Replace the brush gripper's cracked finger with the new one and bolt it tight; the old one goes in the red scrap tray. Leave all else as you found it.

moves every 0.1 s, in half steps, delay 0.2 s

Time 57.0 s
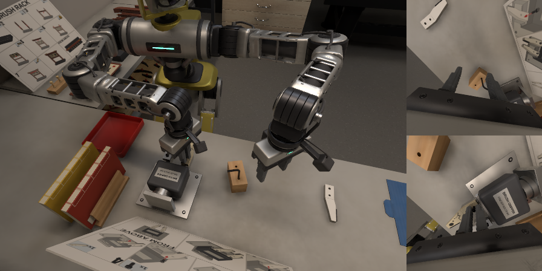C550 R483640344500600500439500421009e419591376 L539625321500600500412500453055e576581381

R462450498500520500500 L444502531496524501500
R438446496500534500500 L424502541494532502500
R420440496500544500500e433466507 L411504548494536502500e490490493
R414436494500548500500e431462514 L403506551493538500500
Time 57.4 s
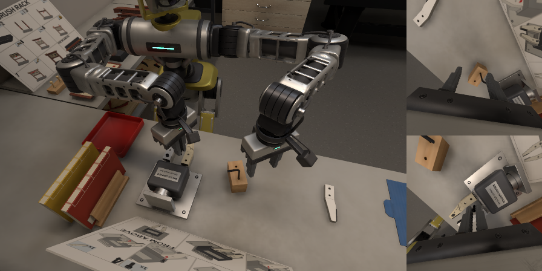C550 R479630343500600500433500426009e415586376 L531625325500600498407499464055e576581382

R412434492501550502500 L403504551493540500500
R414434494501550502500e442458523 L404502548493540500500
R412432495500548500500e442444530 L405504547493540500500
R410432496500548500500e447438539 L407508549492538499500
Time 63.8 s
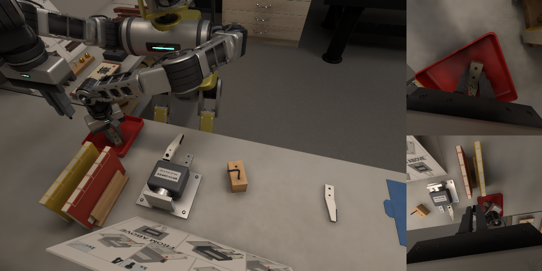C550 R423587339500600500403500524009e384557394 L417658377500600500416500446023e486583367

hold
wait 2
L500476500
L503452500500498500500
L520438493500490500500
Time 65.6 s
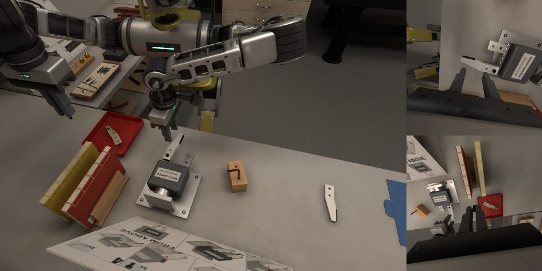C550 R423587339500600500403500524009e384557394 L475634361499600500476500403038e543565367

L617492464502456499500e593524553
L617494464500456500500e586528556
L618496461500456497503e575532554
L618500458500454497500e564534550
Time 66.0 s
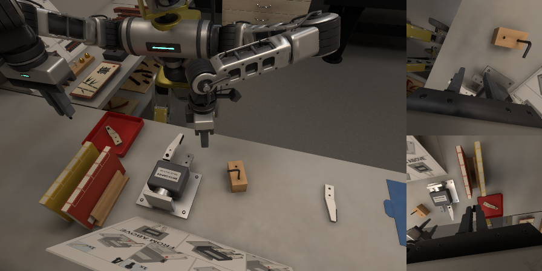C550 R423587339500600500403500525009e384557394 L497631354499600500505500400043e566568377

L618508455500454497504e554538547
L618512455499456498500e545538544
L618514455499456498504e537536540
L617516456500456497500e528530531
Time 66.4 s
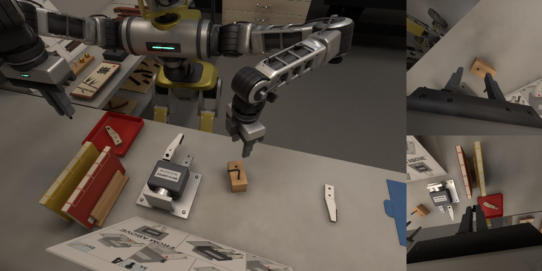C550 R423587339500600500403500525009e384557394 L526632344499600500542500409050e581576389

L616518455500456497504e519526523
L615518453500456497500e512526513
L613516454500456500504
L614514456500456500500
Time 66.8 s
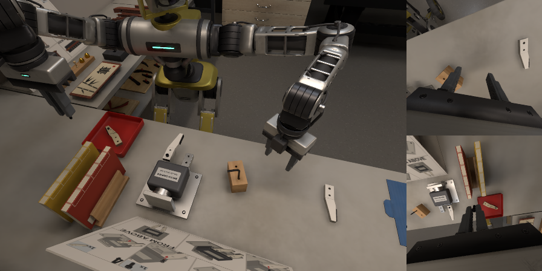C550 R423587339500600500403500525009e384557394 L551635334500600500569500428058e587583396

L616514455500456497503
L607520456500460497500
L593524461500466497500
L564532475498478497500
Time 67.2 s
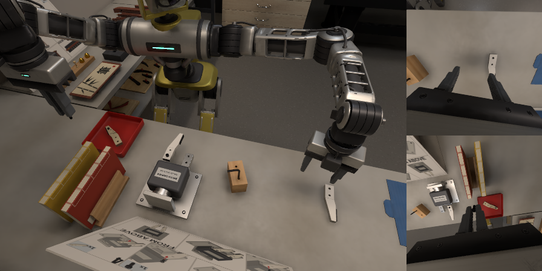C550 R423587339500600500403500524009e384557394 L576638325499600501589501455065e588586396

L533536488498490497500
L514526495
hold
hold
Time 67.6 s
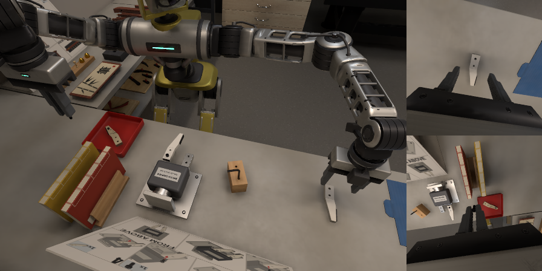C550 R423587339500600500403500524009e384557394 L587644320500600500594500467065e586588393

L502498499500498500500
hold
L500500500
L498504501500500500485
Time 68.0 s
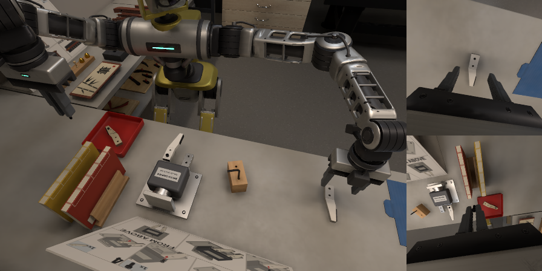C550 R423587339500600500403500524009e384557394 L587645320500600500595500468065e586588392

L500516503
L501530504500500500491
L499536506
L498538504
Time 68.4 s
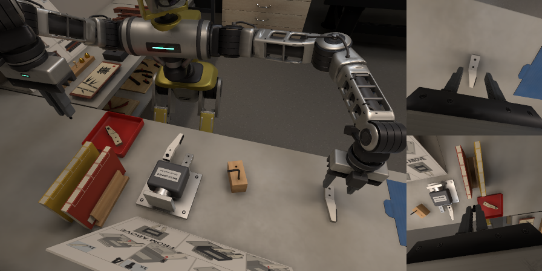C550 R423587339500600500403500524009e384557394 L587647320500600500595500468040e586588393

L498536501
L498532501
L498526501
L500520500
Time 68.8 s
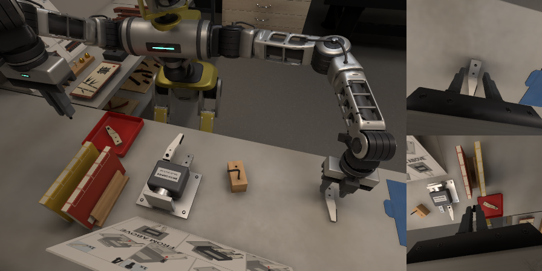C550 R423587339500600500403500524009e384557394 L587655321500600500595500468041e587591393

L500512500
L500506500
hold
hold
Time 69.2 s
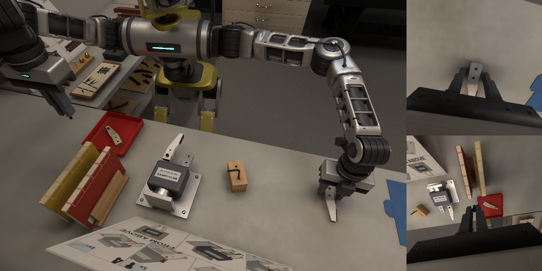C550 R423587339500600500403500524009e384557394 L587659321500600500595500468041e586592393

L500500500500500500472
hold
hold
hold
hold
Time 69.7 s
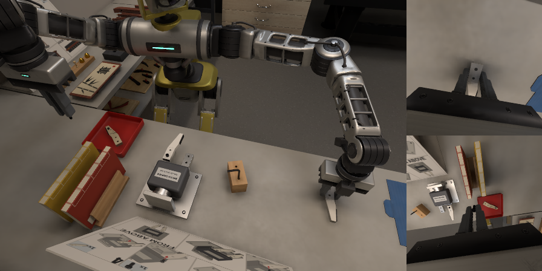C550 R423587339500600500403500524009e384557394 L587659321500600500595500468023e586592393

hold
L500478500
L496456501500504500500
L476450508500522500500e504484509
L453456517502542499500e506486515
